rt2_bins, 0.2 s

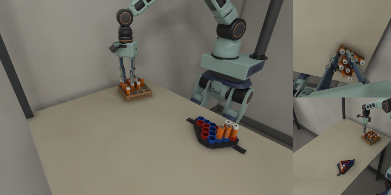R 562 -198 120, 0 0 -100, 52 -85 0, 32. Base. Camera 978 473 462, -54 -68 -50, -78 62 0

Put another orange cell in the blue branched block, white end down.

0 128 126 122 128 128 128 196 128 128 128
